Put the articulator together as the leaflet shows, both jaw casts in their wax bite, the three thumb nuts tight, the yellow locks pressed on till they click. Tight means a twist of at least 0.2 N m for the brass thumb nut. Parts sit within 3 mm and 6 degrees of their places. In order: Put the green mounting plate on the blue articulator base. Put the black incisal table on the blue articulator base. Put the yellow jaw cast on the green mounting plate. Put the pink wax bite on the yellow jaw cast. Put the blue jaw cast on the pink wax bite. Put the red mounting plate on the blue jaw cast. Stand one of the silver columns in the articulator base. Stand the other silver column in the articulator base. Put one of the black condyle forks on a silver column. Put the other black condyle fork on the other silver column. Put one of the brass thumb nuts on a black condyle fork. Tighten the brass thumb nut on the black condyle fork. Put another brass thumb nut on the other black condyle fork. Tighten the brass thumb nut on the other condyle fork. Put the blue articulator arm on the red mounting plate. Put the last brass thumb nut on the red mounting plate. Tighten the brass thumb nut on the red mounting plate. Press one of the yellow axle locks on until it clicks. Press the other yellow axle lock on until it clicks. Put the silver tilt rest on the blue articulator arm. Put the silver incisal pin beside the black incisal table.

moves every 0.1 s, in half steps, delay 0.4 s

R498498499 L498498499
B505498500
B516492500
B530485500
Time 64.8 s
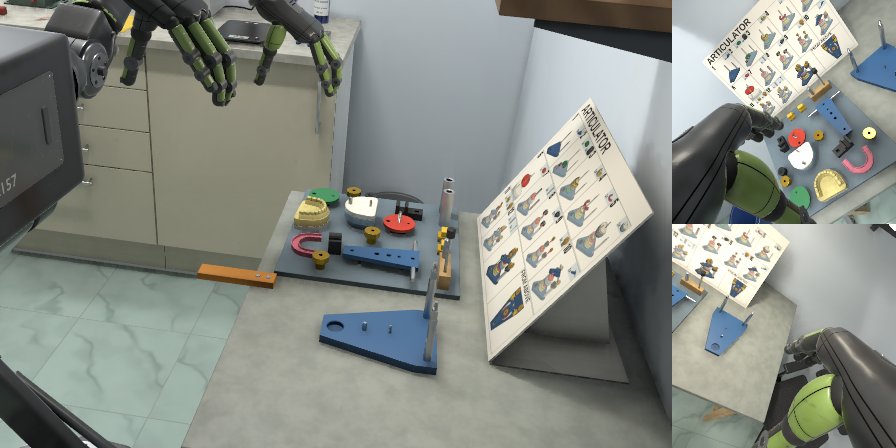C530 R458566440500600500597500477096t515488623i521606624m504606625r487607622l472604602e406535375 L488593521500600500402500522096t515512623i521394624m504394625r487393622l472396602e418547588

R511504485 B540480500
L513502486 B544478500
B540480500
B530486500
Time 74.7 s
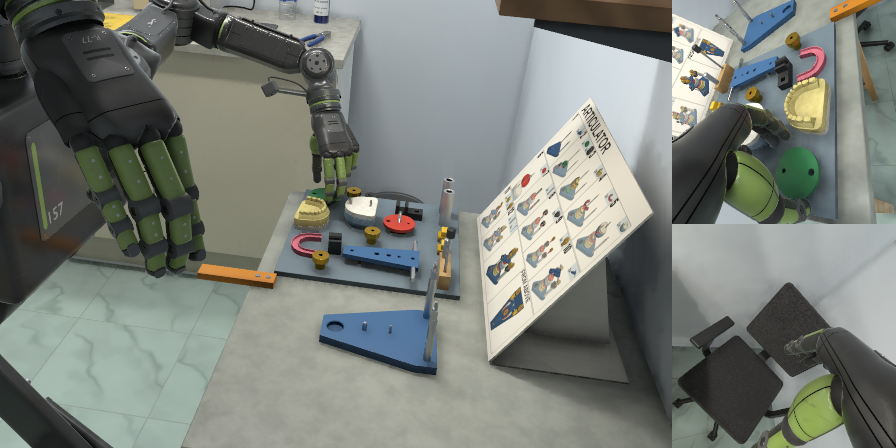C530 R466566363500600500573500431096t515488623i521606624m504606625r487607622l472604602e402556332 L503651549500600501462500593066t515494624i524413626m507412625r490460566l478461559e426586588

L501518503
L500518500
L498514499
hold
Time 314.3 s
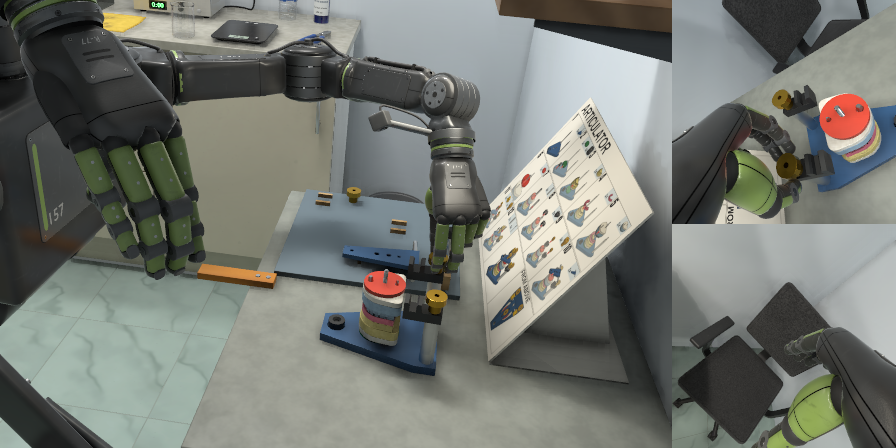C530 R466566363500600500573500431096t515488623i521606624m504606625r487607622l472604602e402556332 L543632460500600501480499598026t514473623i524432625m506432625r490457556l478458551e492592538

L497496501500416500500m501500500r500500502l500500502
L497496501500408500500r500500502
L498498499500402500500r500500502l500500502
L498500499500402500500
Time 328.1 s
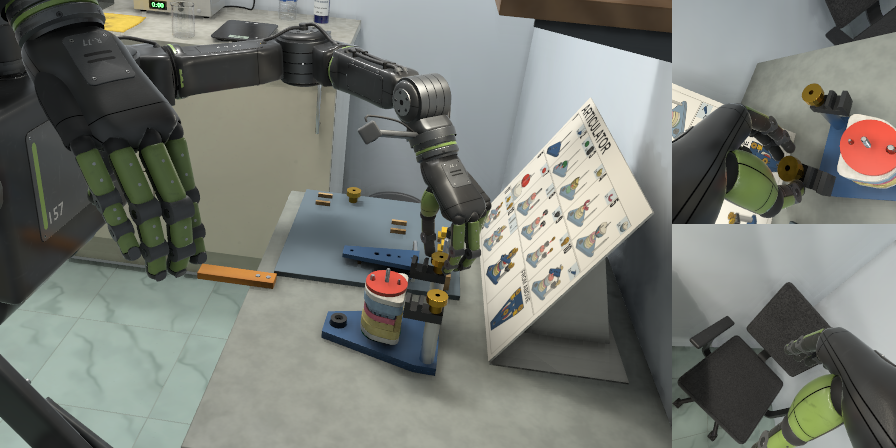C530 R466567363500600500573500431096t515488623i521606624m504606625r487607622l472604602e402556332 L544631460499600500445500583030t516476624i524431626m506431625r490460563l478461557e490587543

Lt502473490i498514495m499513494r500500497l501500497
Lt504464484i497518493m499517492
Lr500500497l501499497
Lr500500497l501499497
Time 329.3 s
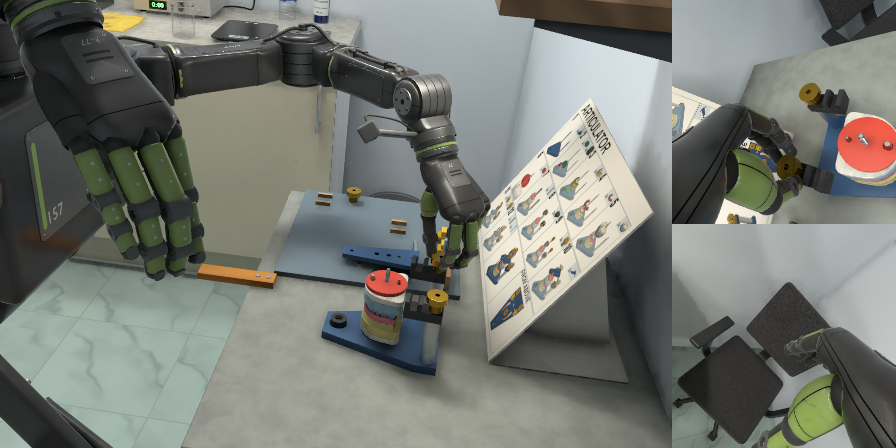C530 R466567363500600500573500431096t515488623i521606624m504606625r487607622l472604602e402556332 L544631460499600500449500586019t516470624i524437625m505436625r490459559l479460554e490588543

Re500502500 L495496497500536500500t496470488i497518494m501513495r500499499l500499499e509502476
L494496499500536500500t495467485i497519493m501514493r500499499l500499499
L494496499500524500500t493467485i497520493
Lt492468485m501513493
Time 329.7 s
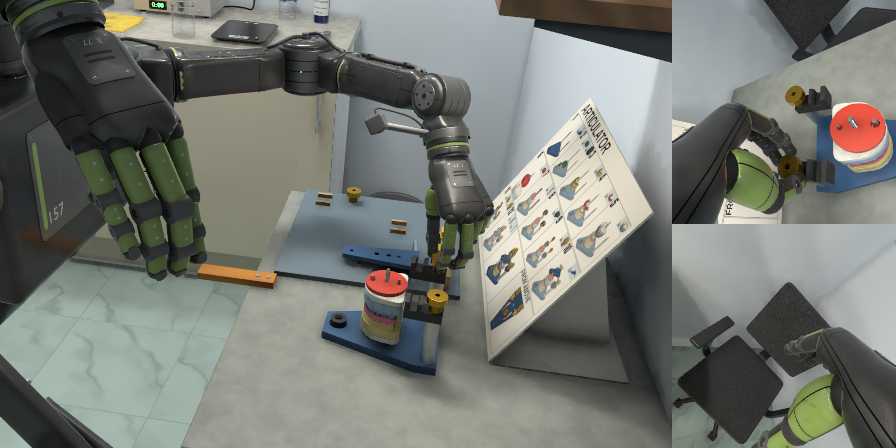C530 R466567363500600500573500431096t515488623i521606624m504606625r487607622l472604602e402556332 L544631460499600500473500596018t521470624i524436625m504438624r490459557l479460552e492591540

L492496498i497519493
Lt491468486m500513494
L494496499500500500500
L496498500500484500500t490468486i497517494
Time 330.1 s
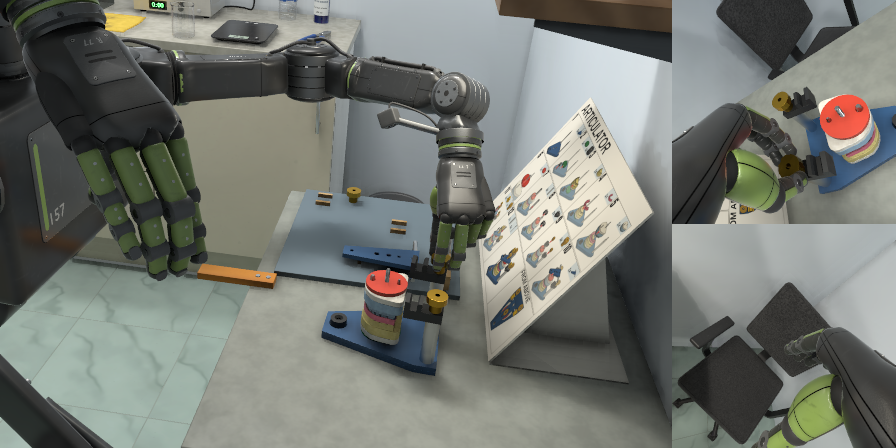C530 R466567363500600500573500431096t515488623i521606624m504606625r487607622l472604602e402556332 L545632460499600500495500600017t523470624i524436625m505439624r490457556l478458551e493591536

L498498499500466500500t496474490i498513495m501511495
L500498500500472500500t498490497i499505498m501505498
L500498500t503501500i500499500m500501500
L500498500500498500500t503502500i500496500m499498500
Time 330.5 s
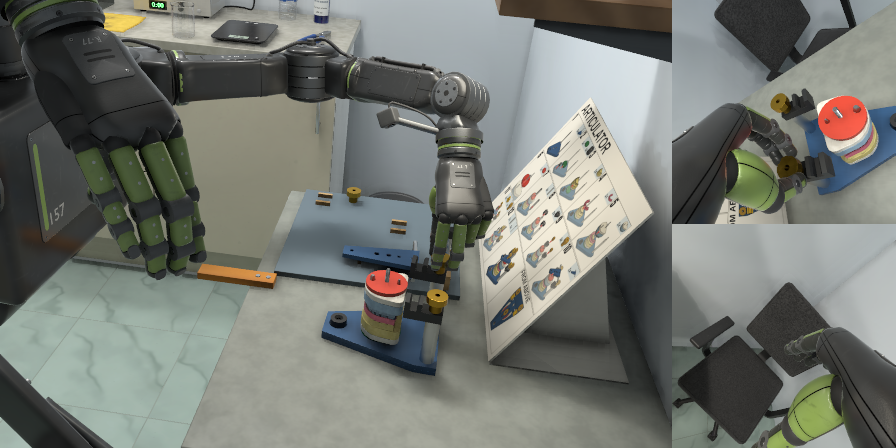C530 R466567363500600500573500431096t515488623i521606624m504606625r487607622l472604602e402556332 L544631460499600500496500600017t520470624i524438625m505438625r490457555l478458551e493591536

L497498501t502503500i500495500m499496500
Lt499504500i499494500m501494500r500501504l500501501
L496498503500494500500t496503500m501497500r500501503l501502505
L499498502502466501500t496501500m501499500r500502506l501501504
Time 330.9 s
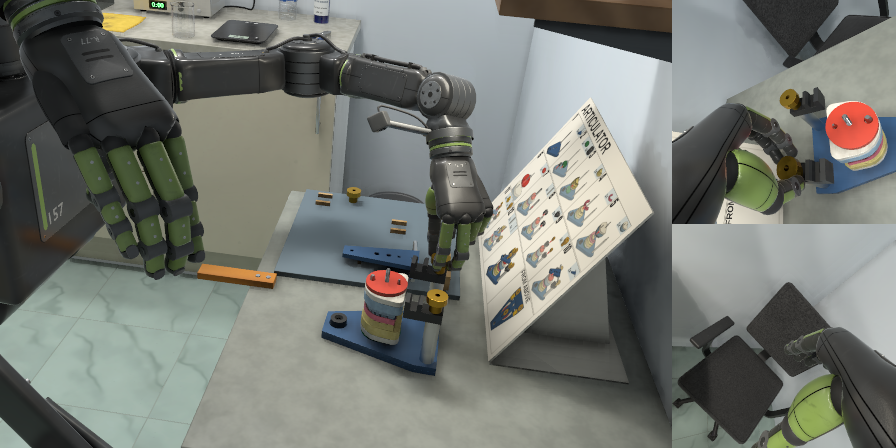C530 R466567363500600500573500431096t515488623i521606624m504606625r487607622l472604602e402556332 L544631460499600500478500598021t519472624i524437625m505436625r490457555l478458551e492591539

L499498502503436499500m501500500r500501504l501501506e490470522
L499496502501446498500t498499500
L497496501498476499500r500500502l500501504
Lr500500502l500500502
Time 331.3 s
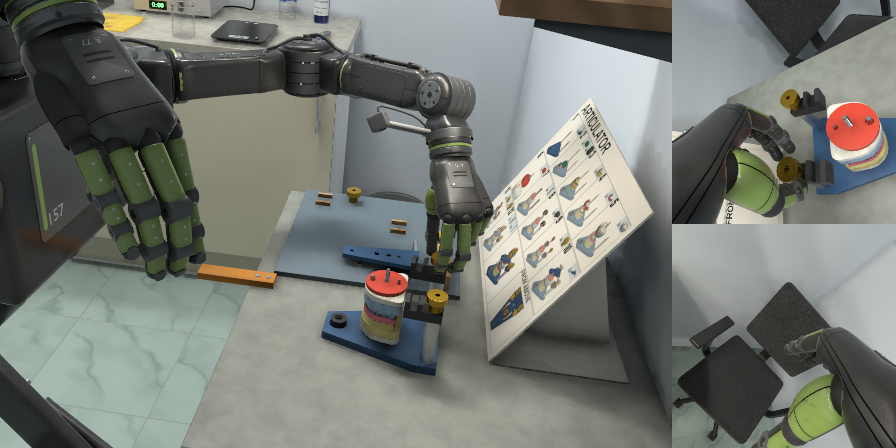C530 R466567363500600500573500431096t515488623i521606624m504606625r487607622l472604602e402556332 L544631460499600500476500597031t519476624i524431625m505431625r490458558l478460552e492591539

Lr500500502
Lt500497500i500502500m500502500r500500503
L498498504t500495500i500510500m500505500
L498498504t500495500
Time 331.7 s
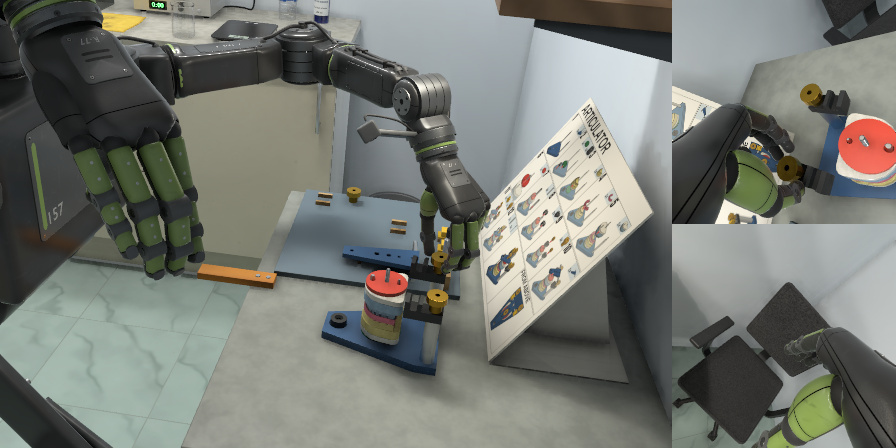C530 R466567363500600500573500431096t515488623i521606624m504606625r487607622l472604602e402556332 L544631460499600500445500584030t515476624i523430625m506431625r490459563l479461558e490586543

L501498503t500501500i500505500m500505500
Lt500491497i499504498m500504498r500500499
L498500504t502476492i498510496m500509496r500500497l500500498
Lt503464486i497516494m499514493l501500497
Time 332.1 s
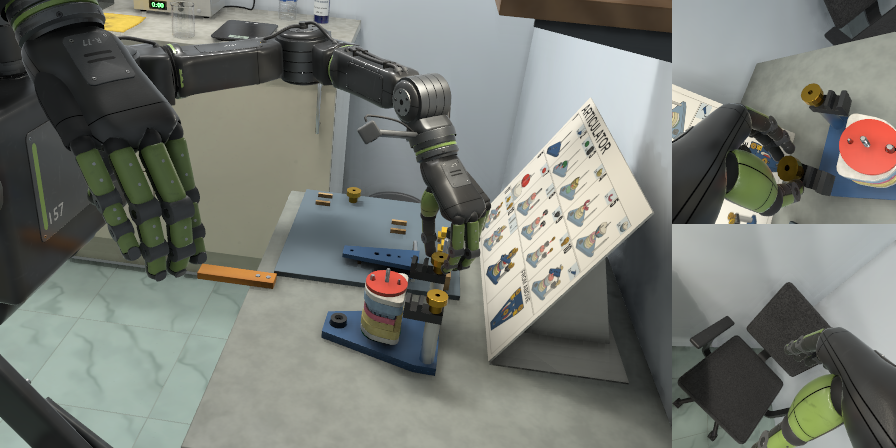C530 R466567363500600500573500431096t515488623i521606624m504606625r487607622l472604602e402556332 L544631460499600500445500584025t515474625i524434625m506433625r490460566l479461560e490586543

L499498502500510500500t503469488m499513494r500500497
L499498502500526500500t503475491i498513496m500511496r500500497l501499497
L500498500500534500500t503472489i498516495m500512495
L500498500500536500500t502470488i498517494m500513494r500500497l500500498
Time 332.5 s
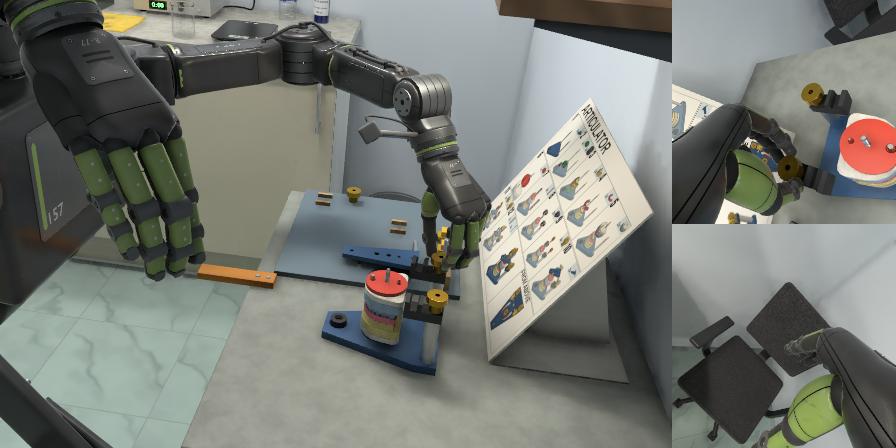C530 R466567363500600500573500431096t515488623i521606624m504606625r487607622l472604602e402556332 L544631460499600500445499584021t515472624i524436625m506436625r490460565l479461559e490587543

L496498500500536500500t499475491i499515495m500510496l500500498
L496498500500536500500t497472489i498517494m500510495r499500497l500500498
L494498499500536500500t497468487i498519493m500512495l500499498
L494496499498536499500t496467485i497520492m500513494r500499498l500499498e510504474
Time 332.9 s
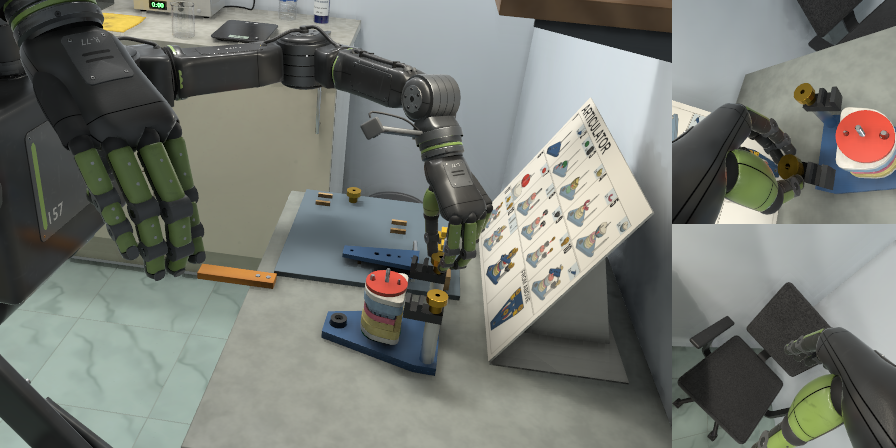C530 R466567363500600500573500431096t515488623i521606624m504606625r487607622l472604602e402556332 L544631460499600500459499591020t518471624i523436626m506437625r491460561l479460555e491588542

L494496499499526502500t495467485
L492496498500512500500t493468485r500499499l500499499
L492496498t492468486r499499499
Lt491468486i496519493
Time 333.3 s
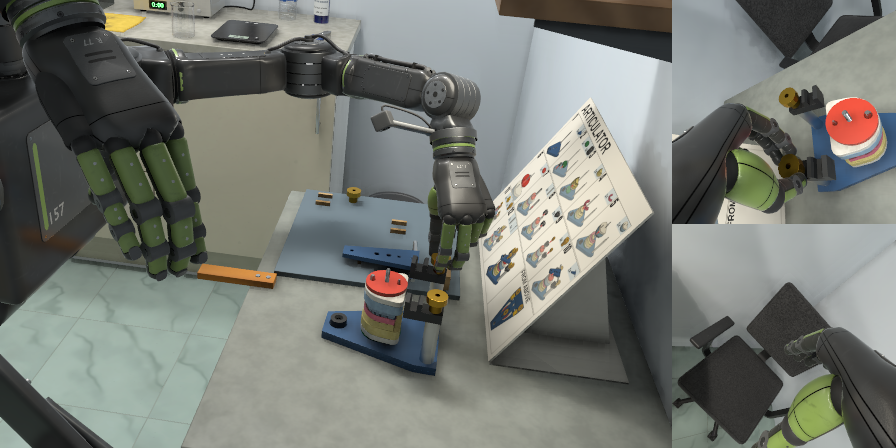C530 R466567363500600500573500431096t515488623i521606624m504606625r487607622l472604602e402556332 L545632460499600501485499599018t521470624i524436626m506438624r490460558l479460553e493591538

hold
L494496499500486500500t490468485m500511495r500498499
L494498499500464500500t495471488i498517494m500510496r500499499
L496498500500466500500t496486496i499508498m500505498
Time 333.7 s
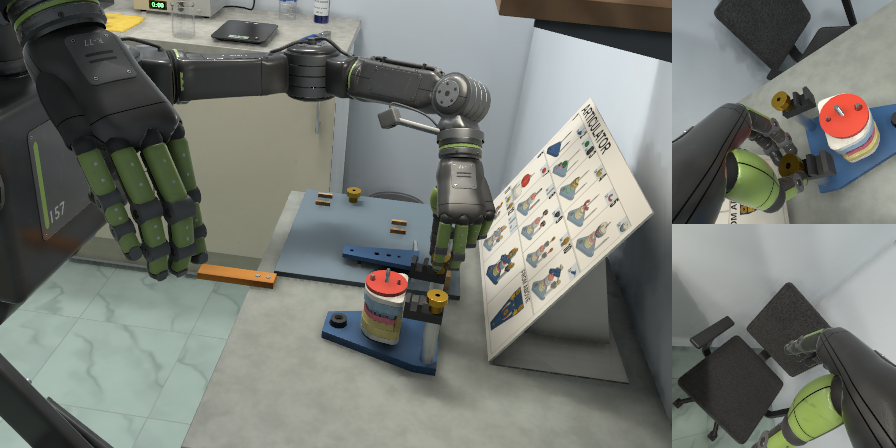C530 R466567363500600500573500431096t515488623i521606624m504606625r487607622l472604602e402556332 L545632460499600500496500600017t523469624i525436625m505439624r490459557l478458551e493591536

L496498498500484500500t503500500i500499500m500501500r500501500
Lt503502500i499497500m500499499
L498498499500498500500t503504500i500495500m501497500
Lt499504500i500495500m501495500r500500503l500501501
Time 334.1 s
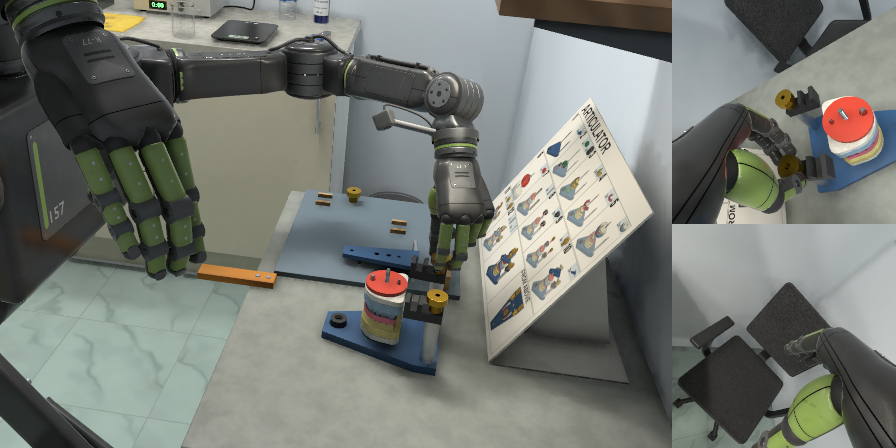C530 R466567363500600500573500431096t515488623i521606624m504606625r487607622l472604602e402556332 L544632460499600501483499598018t520470624i524436625m505437624r490457556l478458551e492590538

L497498501500496500500t496504500i500498500m501495501r500501504l500500503
L498498504500472500500t495502500r500502507l500501504e494482513
L500498504500440500500t496500500m501499500l501503504
L499496502500446500500t497499500r500500504l501502505
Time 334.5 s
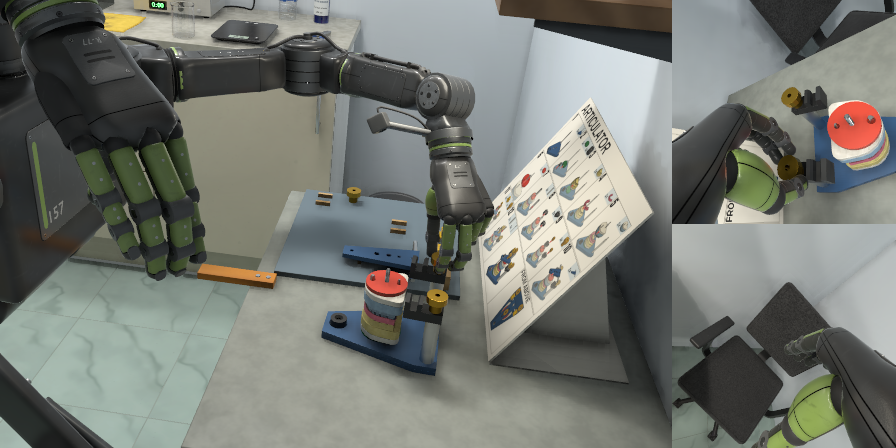C530 R466567363500600500573500431096t515488623i521606624m504606625r487607622l472604602e402555332 L544632460499600500476499597024t522473624i524433626m505435624r490458556l478458551e492590539

L498496499498476499500r500500502
Lr500500502
Ll500500501
L497498501t500498500i500503500m500502500
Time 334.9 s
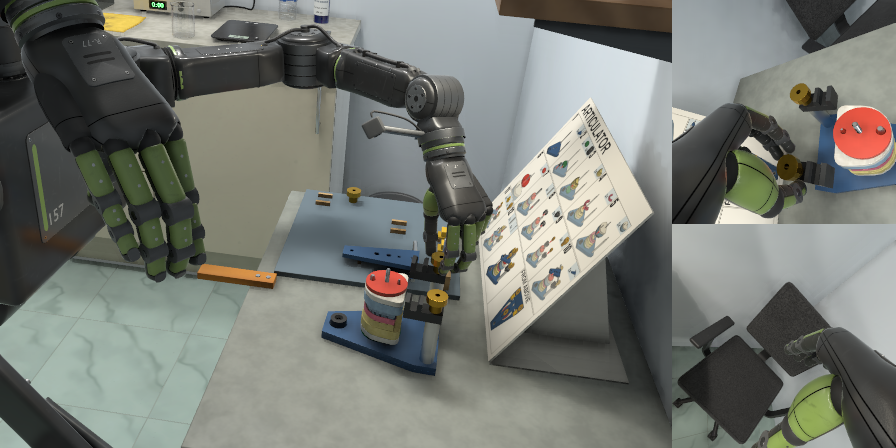C530 R466567363500600500573500431096t515488623i521606624m504606625r487607622l472604602e402556332 L544632460499600501454499589031t517476624i524431626m506431625r490460563l478460555e490587542

Lt500495500i500505500m500510500
L498496504i500506500
Lt499500500i500506500m500501500
Lt500497500i500502500m499503499
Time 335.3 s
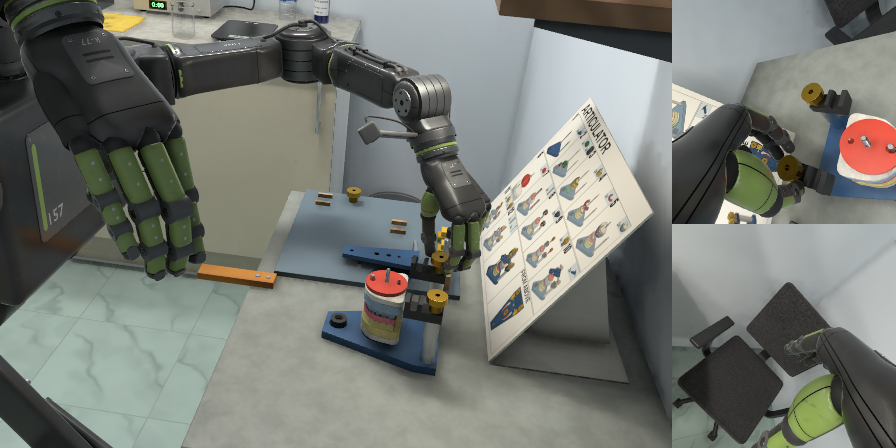C530 R466567363500600500573500431096t515488623i521606624m504606625r487607622l472604602e402556332 L544632460499600500445500583030t515476624i524431626m507431625r490460565l479461559e490586543

Lt501482495i499507497m499509496r500499499l501500499
Lt503471490i498512495m499515494r500500497l501500497
L498498504500512500500
L499498502500526500500i498513496r500500497l501500497
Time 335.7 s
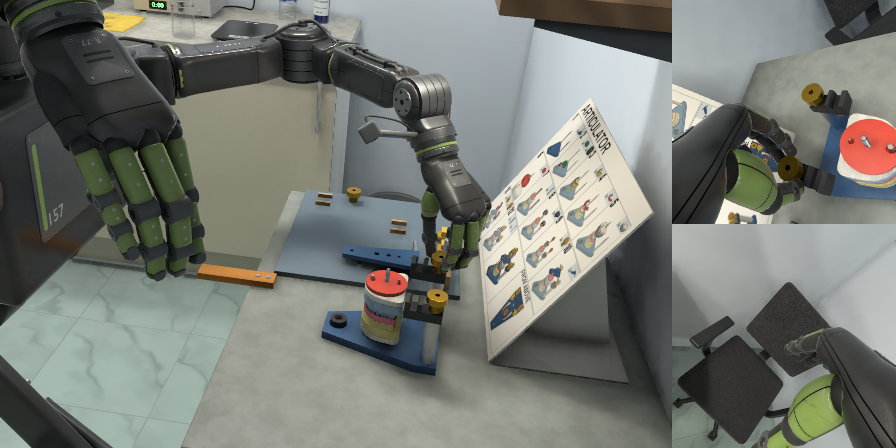C530 R466567363500600500573500431096t515488623i521606624m504606625r487607622l472604602e402556332 L544631460499600500445500584024t515474625i524436626m507435626r490460566l478461559e490586543

L497498501500534500500t502475491r500500497
L497496501500536500500t500475491l500499498
L496498500500536500500t499474490i498515495r500500497l500500498
L496496500500536500500t498471488i497517494m500515493l500500498
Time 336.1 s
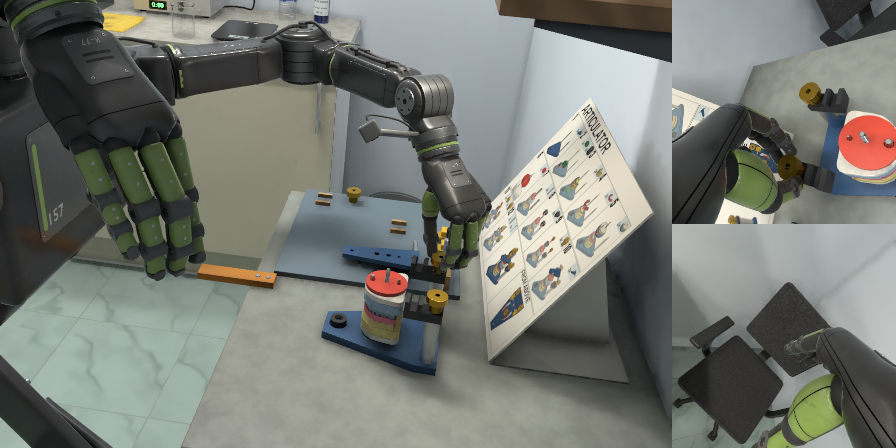C530 R466567363500600500573500431096t515488623i521606624m504606625r487607622l472604602e402556332 L544632460499600500451500587020t516471624i524436625m506437625r490460563l479461556e490586543

L496496500500536500500t497467486i497518493m500516493r500499497l500499498
L494496499500536500500t496466485i497519493m500517492
L494496499500526500500l500499499
L494496499500512500500t493466485m500515493r500499499l500499499
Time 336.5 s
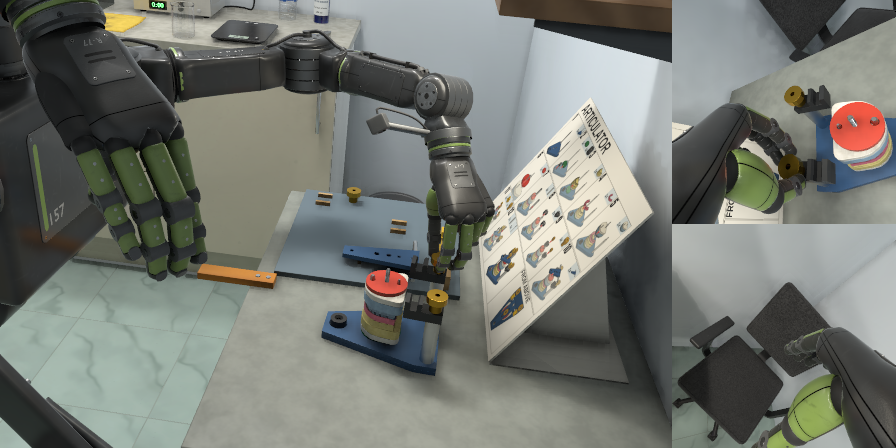C530 R466567363500600500573500431096t515488623i521606624m504606625r487607622l472604602e402556332 L544632460499600500475499597019t520471624i524436625m505438625r490460559l479461554e492589540

L491496500t491467485m500514493
Lt490468486i497518493m500513494r499499499l500499499
Lt489469487i497517494m500512494r499499499
L493496501500486500500e498490508
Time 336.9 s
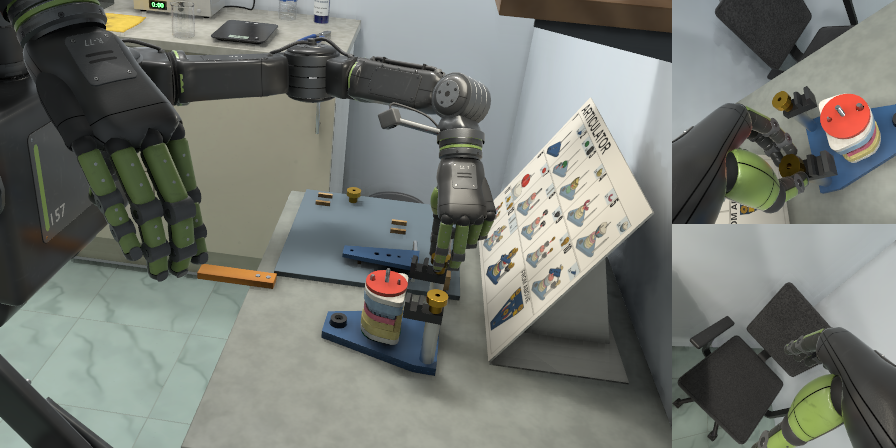C530 R466567363500600500573500431096t515488623i521606624m504606625r487607622l472604602e402556332 L545632460499600500496500600017t524470624i524437625m506440625r490459557l478459552e493591536

L493496501502466501500t493473489i497515495m500511495r500499500
L494496499500468500500t495487496i499507498m500506498
L496498500500484500500t502500500i500499500m500501500r500501500
L496498500t503502500i500497500m500499500r500501500
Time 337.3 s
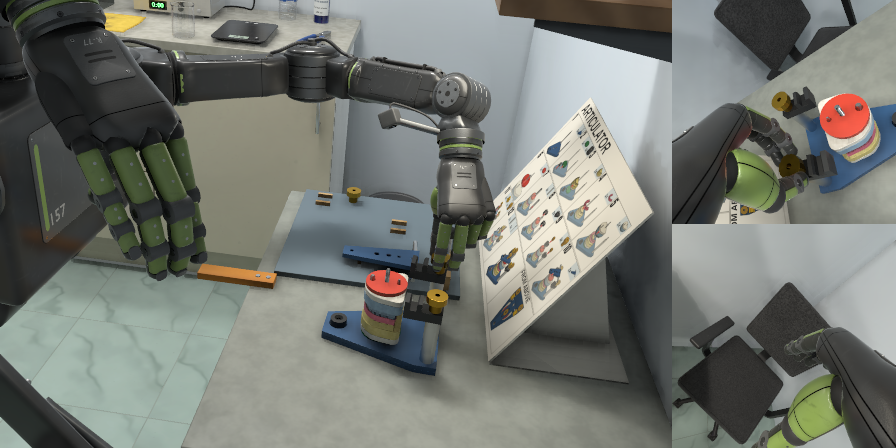C530 R466567363500600500573500431096t515488623i521606624m504606625r487607622l472604602e402556332 L545632460499600500494500600017t523470624i525437625m506440625r490458556l478458551e493591535

Lt503504500i500496500m500497499
Lt499505500i499494500m500494499r500501502l500501501
L497498501500496500500t495503500i499497500m501493499r500501506l501502505
L499498502500472500500t494501500m501495500r500501505l500501504
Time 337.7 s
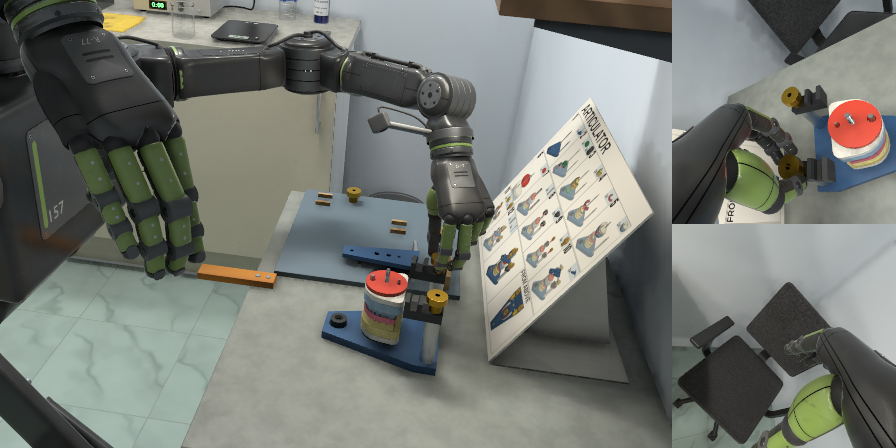C530 R466567363500600500573500431096t515488623i521606624m504606625r487607622l472604602e402555332 L544631460499600501477499597021t521472624i525435626m506437626r490458556l478458551e492589539

L501498503500440500500t495500500m500499500l501502504
L498496504500444500500r500500502l501502503e488472521
L497496501499474497500t498499500r500500502l501501503
Lr500500502
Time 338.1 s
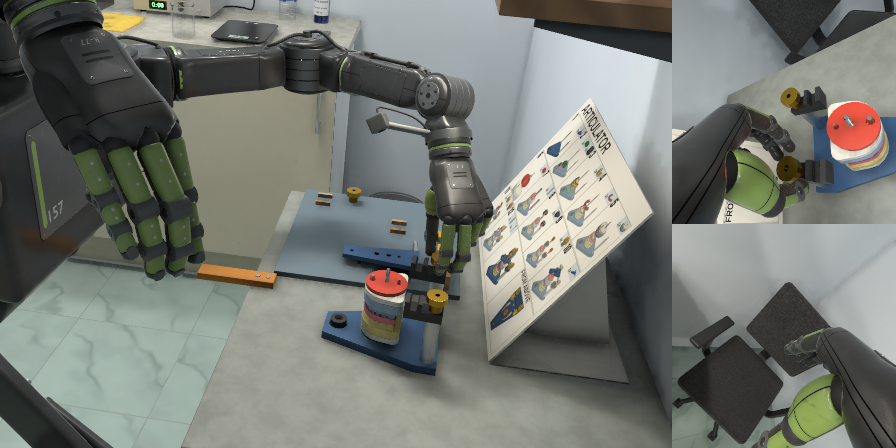C530 R466567363500600500573500431096t515488623i521606624m504606625r487607622l472604602e402555332 L544632460499600501473499596031t519476624i524430625m506430625r490460560l478460554e492589539

L500498500500500500500r500500502
Lr500500502l500500501
L497498501t500499500i500502500r500500502l500500501
Lt500490500i500505500m500510501
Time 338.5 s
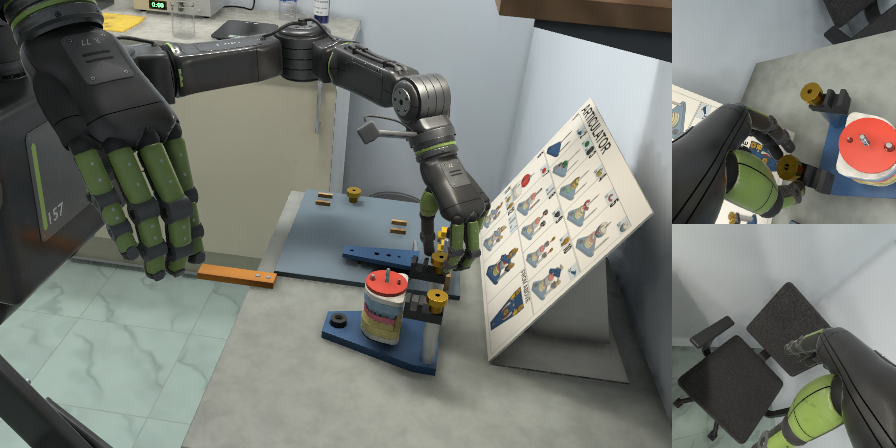C530 R466567363500600500573500431096t515488623i521606624m504606625r487607622l472604602e402556332 L544631460500600500445499584031t516476624i524430625m506430625r490460563l479461558e490585543

Lt500495500i500505500
Lt500501500i500505500m500505500
L499498502i500506500m500500499
Lt500490498i499503499m500506498
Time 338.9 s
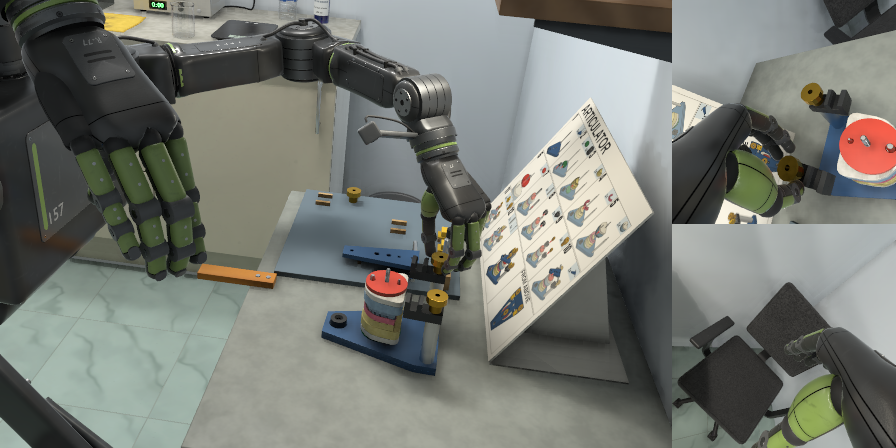C530 R466567363500600500573500431096t515488623i521606624m504606625r487607622l472604602e402556332 L544631460499600500445499584029t515475624i524432625m506431625r490460566l479461559e490585543

Lt502475493i498508497m500513495r500500497l500499498
Lt503470490i498511496m500515494l501500497
Lt503472490i498512496r500500497l501499497
L497498501500510500500m499515494r500500497l501499498
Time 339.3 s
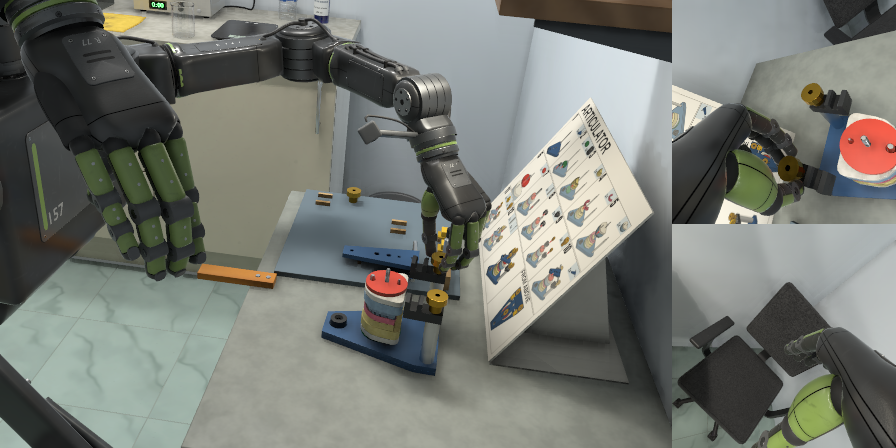C530 R466567363500600500573500431096t515488623i521606624m504606625r487607622l472604602e402556332 L544631460499600500446499584024t515475625i524437626m506435626r490460566l479461559e490585543

L498498499500524500500r500500497l500500498
L498498499500532500500r500500497l500500498
L497498501500536500500
L496498500500536500500t499474491m500513495r500499497l500499498
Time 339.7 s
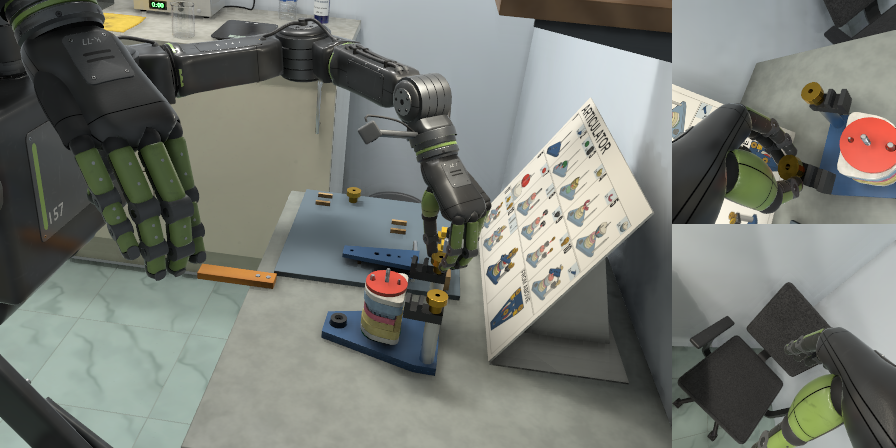C530 R466567363500600500573500431096t515488623i521606624m504606625r487607622l472604602e402556332 L544631460499600500446499584020t515471625i524437625m507436626r490460563l479460556e490585543

L496498500500536500500t498472489i498514495m500514494l500499498
L494496499500536500500t497469487i498516494m500514493r500499498l500499498
L492496498499538502500t496467486i498517494m500515493r500499498
L492496498499528502500t494467486l500499499
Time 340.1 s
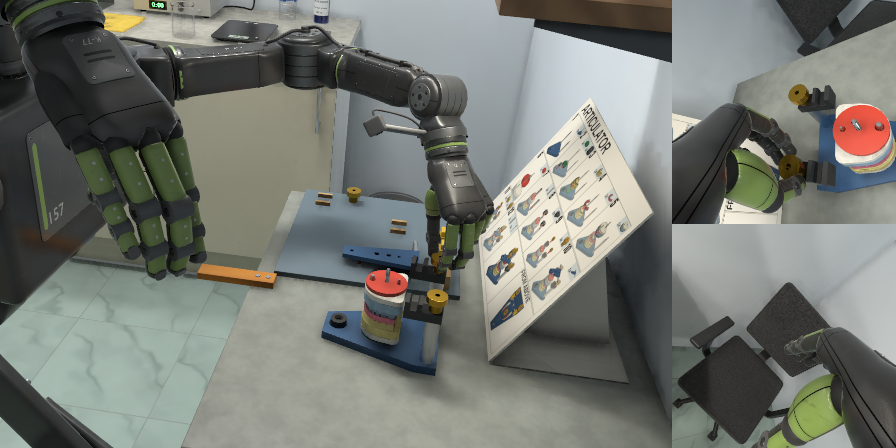C530 R466567363500600500573500431096t515488623i521606624m504606625r487607622l472604602e402556332 L544631460500600501468499595019t519471625i523436625m506438626r490460559l479460554e491588541

L492496498500514500500t492467486r499499499
Lt491468486m500513493r499498499
Lt490469487m500513494
Lt489470487i498516494m500512494
